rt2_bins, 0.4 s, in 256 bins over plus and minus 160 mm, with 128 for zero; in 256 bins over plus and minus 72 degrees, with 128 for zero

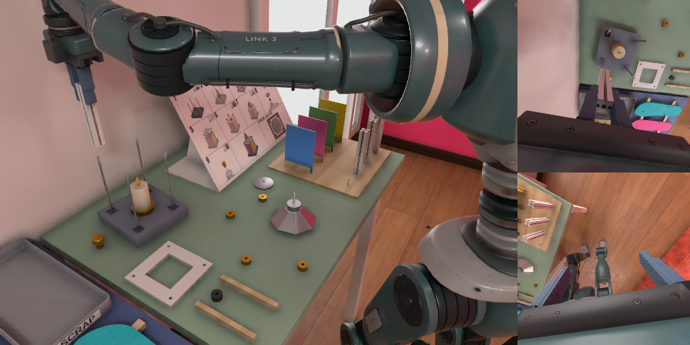R 357 -215 383, 0 0 -100, 0 -100 0, 110. L 311 719 309, 0 0 -100, -74 -68 0, 20. Base. Camera -458 493 614, 82 -12 -55, -15 -99 0

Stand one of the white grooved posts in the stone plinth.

0 128 128 128 128 128 128 0 130 133 119 128 128 128 234 128 128 128
